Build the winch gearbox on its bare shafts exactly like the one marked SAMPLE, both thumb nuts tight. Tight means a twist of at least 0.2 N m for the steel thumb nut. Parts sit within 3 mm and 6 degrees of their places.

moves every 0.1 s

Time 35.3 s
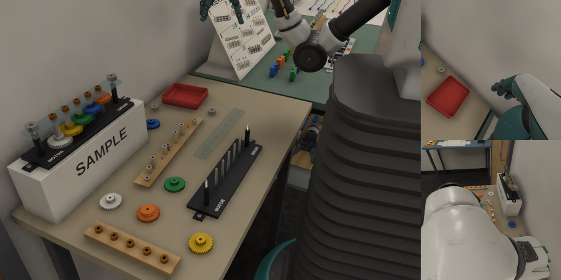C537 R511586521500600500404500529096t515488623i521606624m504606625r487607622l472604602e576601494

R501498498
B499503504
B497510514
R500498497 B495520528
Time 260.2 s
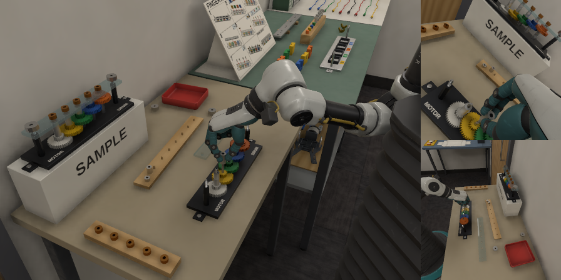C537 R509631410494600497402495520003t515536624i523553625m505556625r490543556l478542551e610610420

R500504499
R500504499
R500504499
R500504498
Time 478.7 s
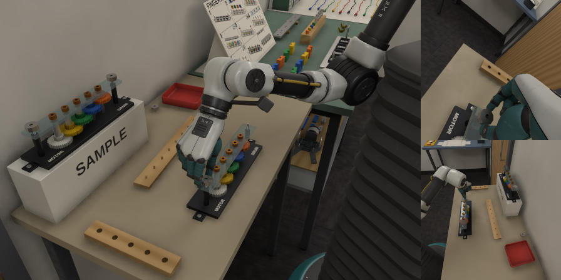C537 R499631391500600501447501415013t513527626i515565626m507544570r490541562l479541556e583595437

Rt500496500i502504500
Rt493499500i507502500
Rt487504500i512497500
Rt486508499i514493499
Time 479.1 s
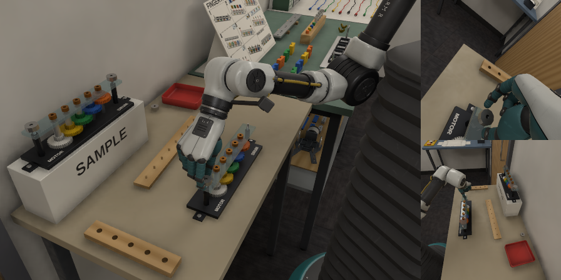C537 R499631391500600501447500415014t504526626i525567626m507544570r490541562l479541556e584595437

Rt491509499i509492499
Rt499509499i502492499
Rt506510500i496490499
Rt509510500i494490498
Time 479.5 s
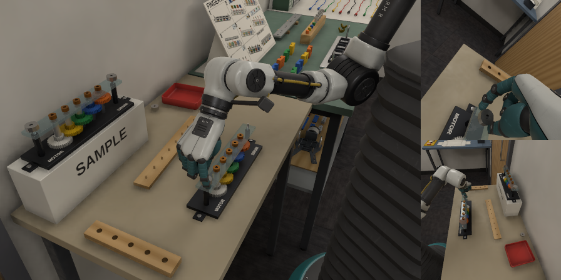C537 R499631391500600501447500415001t501536625i529558625m507544570r490541562l479541556e584595437

Rt509505500i495493498
Ri495494498
Rt509505499i495494497
Rt510505499i494494497
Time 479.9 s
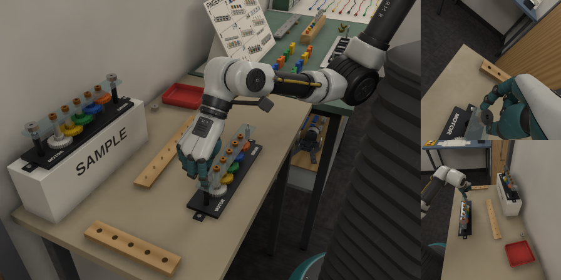C537 R499631391500600501447500415003t503534625i526560626m507544570r490541562l479541556e583595437

Rt511506498i494494497
Rt511506498i494494497
Rt511508497i494493497
Ri495492497
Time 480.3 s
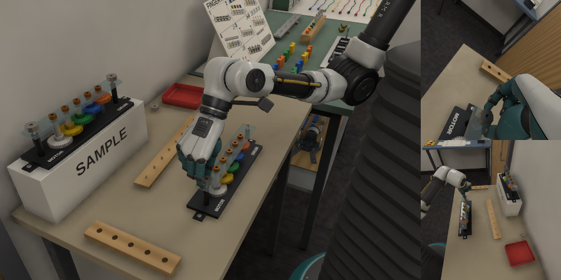C537 R499631391500600501447501415009t510529625i519563625m507544570r490541562l479541556e583595437

Rt509510498
Rt503499500i497502500
Rt502496500i499505500
Ri500505500
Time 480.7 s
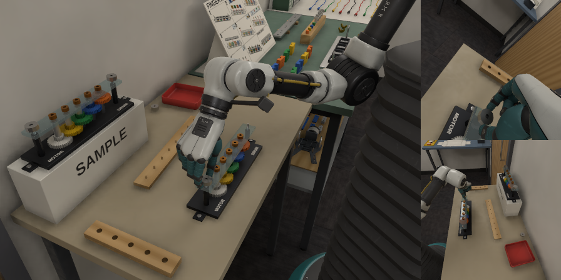C537 R499631391500600501447500415014t514526625i515566625m507544570r490541562l479541556e584595437

Rt496498500i505503500
Rt489502500i510499500
Rt485506500i514495500
R501499500t487508499i512493500
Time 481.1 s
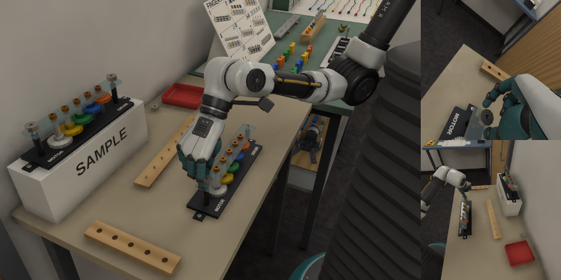C537 R499631391500600501447500415012t501528626i527565625m507544570r490541562l479541556e584595437

Rt496509500i505492500
Rt504510500i498490499
Rt509511500i494489498
Rt509507500i494492498
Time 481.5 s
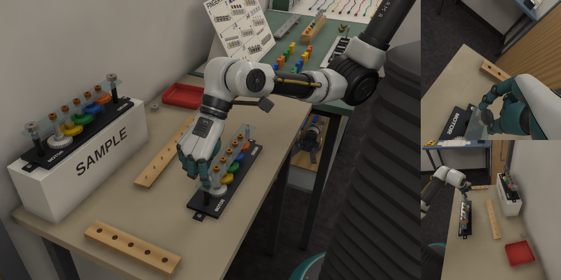C537 R499631391500600501447500415001t501535625i529558626m507545570r490541562l479541556e584595437

Rt509506500
Ri495494497
Rt510505499i495494497
Rt511505498i494494497
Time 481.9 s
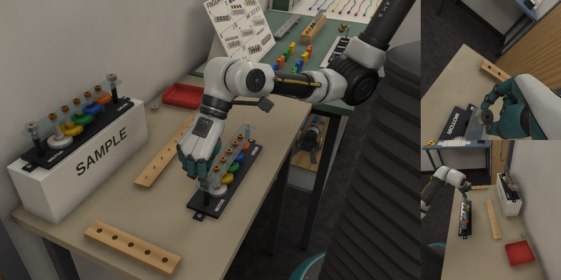C537 R499631391500600501447500415004t504533625i525561626m507544570r490541562l479541556e584595437

Rt511506498i493493497
Rt511507498i494493497
Rt510508498i494492497
Rt509509497
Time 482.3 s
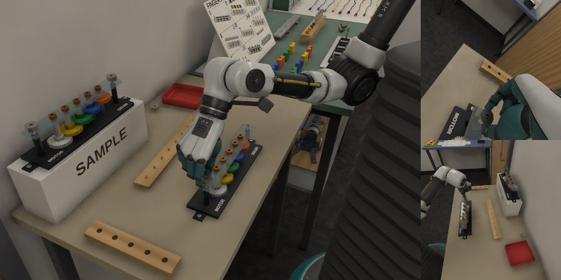C537 R499631391500600501447500415009t511530625i517563625m507544570r490541562l479541556e584595437

Rt505499500i497501500
Rt503497500i499504500
Rt502495500i500505500
Rt499497500i503504500
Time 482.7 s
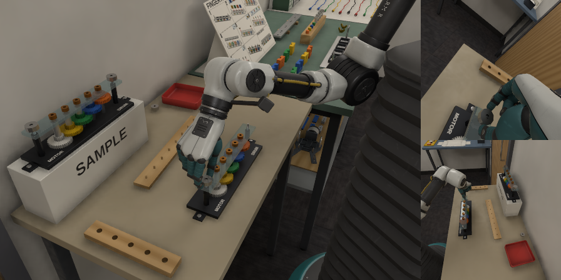C537 R499631391500600501447500415015t514526625i515567625m507544570r490541562l479541556e584595437

Rt492500500i508501500
Rt486504500i513496500
Rt485508499i513493500
Rt492508499i508492499
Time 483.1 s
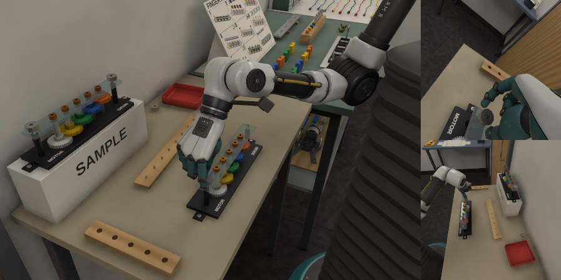C537 R499631391500600501447500415009t499529625i530564626m507544570r490541562l479541556e584595437

Rt500510500i500491499
Rt507510500i495490498
Rt509510500i494490498
Rt508505500i495493498
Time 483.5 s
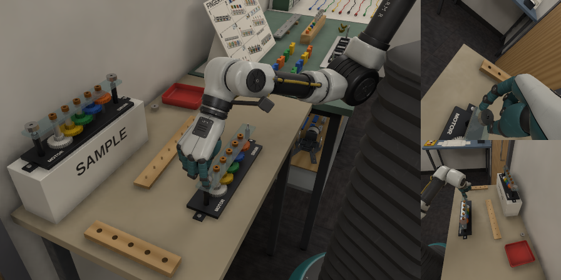C537 R499631391500600501447500415000t501536625i528558625m507544570r490541562l479541556e584595437

Rt509504500
Rt510504499i495494497
Rt510505499i494494497
Rt510505498i493494497
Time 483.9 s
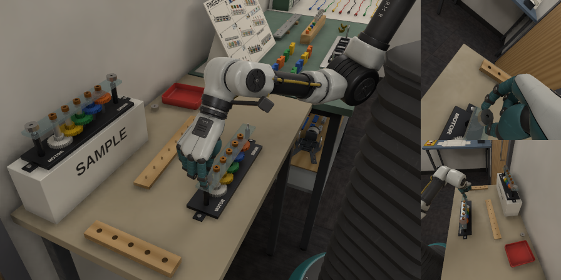C537 R499631391500600501447500415005t505532625i524561626m507544570r490541562l479541556e584595437

Rt511506498i494493497
Rt510508497i494492497
Rt510509498
Ri497491498
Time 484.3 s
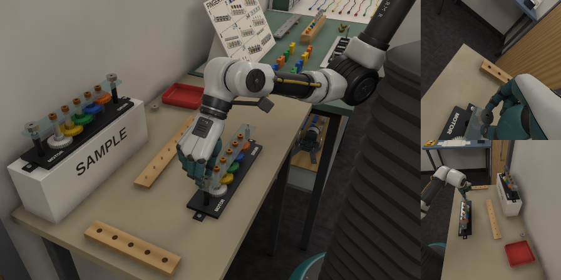C537 R499631391500600501447501415010t512529625i517563625m507544570r490541562l479541556e584595437

Rt503498500i498503500
Rt502496500i499505500
Rt500496500i501505500
Rt495498500i506503500
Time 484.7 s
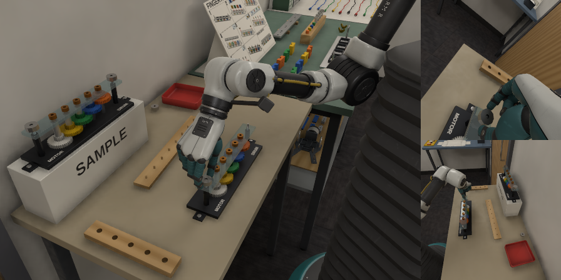C537 R499631391500600501447500415016t514525625i516568626m507544570r490541562l479541556e584595437

Rt488503500i511498500
Rt485507500i514494500
Rt489509500i510492500
Rt497509499i503492499
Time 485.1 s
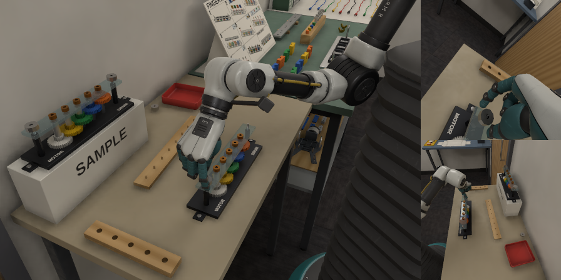C537 R499631391500600501447500415007t498531625i531562626m507544570r490541562l479541556e584595437

Rt505510499i497490498
Rt508511499i494489497
Rt509505500i495492498
Ri495493498
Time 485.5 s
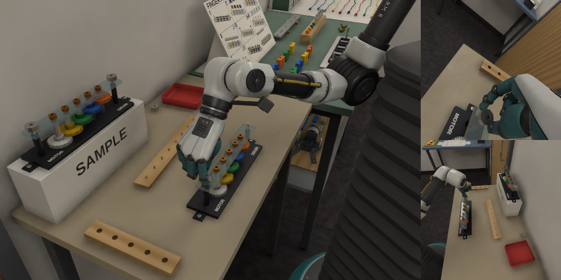C537 R499631391500600501447500415000t501536625i528559625m507544570r490541562l479541556e584595437

Rt509504500i495494498
Rt510504499i494494497
Rt511505499i494494497
Rt511506498i494493497
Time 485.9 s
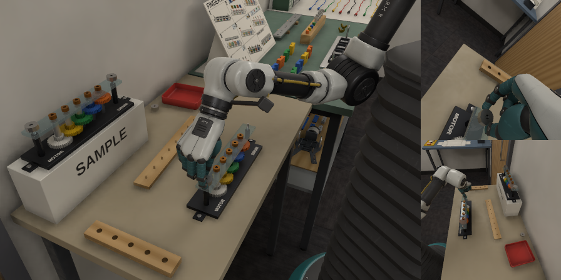C537 R499631391500600501447500415006t506532625i523562626m507544570r490541562l479541556e584595437

Rt511507498i494492497
Rt511508497i495492497
hold
Rt505498500i498501500
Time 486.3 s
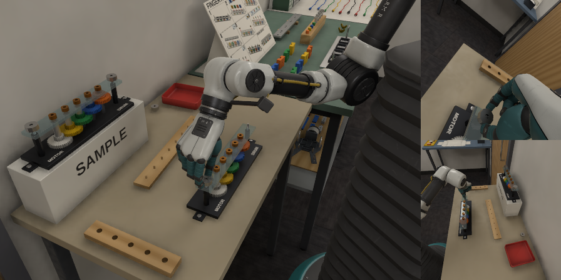C537 R498631392500600501447501415009t512529625i516564625m507544570r490541562l479541556e584595437

R502498499t503496500i499504500
Rt502495500i500505500
Rt497497500i503503500
Rt490501500i509500500
